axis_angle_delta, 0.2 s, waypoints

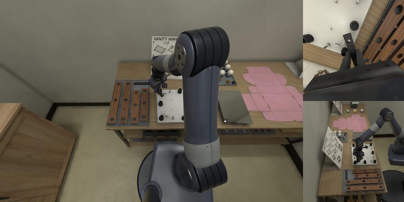R 484 225 893, 0 1 -100, -77 63 0, 19. Base. Camera 9 168 1515, 52 10 -85, 20 -98 0

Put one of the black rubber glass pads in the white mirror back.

position: -2.5 -5.7 -0.1; rotation: 0.00 0.01 -1.00 21.0; gripper: 0.0
base: 0.0 0.0 0.0
